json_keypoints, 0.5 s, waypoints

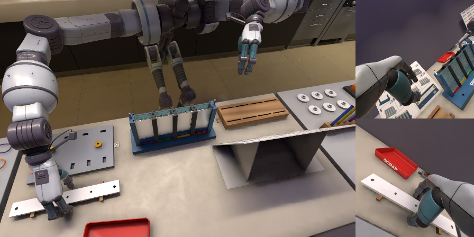R 821 -720 9, 2 0 -100, 98 -18 2, 58, tips 22 18 153, 30 97 155, 5 97 154. L 699 18 254, 38 -24 -89, -75 48 -45, 31, tips 21 -32 153, 30 -83 155, 6 -84 155. Camera 1136 -459 669, -57 27 -78, 41 91 2
{"right": {"points": [818.8, -720.1, 129.3, 782.5, -713.0, 8.6, 859.7, -727.1, 10.1], "thumb": [21.6, 18.3, 153.2], "index": [29.8, 97.2, 154.6], "middle": [5.4, 97.2, 154.5]}, "left": {"points": [653.0, 47.7, 360.8, 679.8, 30.7, 242.3, 718.0, 6.0, 265.4], "thumb": [21.2, -32.0, 153.1], "index": [30.1, -83.2, 154.5], "middle": [5.9, -83.7, 154.7]}}

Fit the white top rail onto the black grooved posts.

{"right": {"points": [820.1, -719.6, 128.3, 790.4, -713.7, 7.7, 854.3, -725.5, 8.9], "thumb": [21.7, 25.1, 153.0], "index": [29.7, 91.0, 154.3], "middle": [5.5, 92.9, 154.5]}, "left": {"points": [653.3, 48.0, 360.8, 680.0, 30.8, 242.3, 717.9, 5.7, 265.5], "thumb": [21.4, -31.9, 153.2], "index": [30.1, -83.3, 154.5], "middle": [5.9, -83.5, 154.7]}}
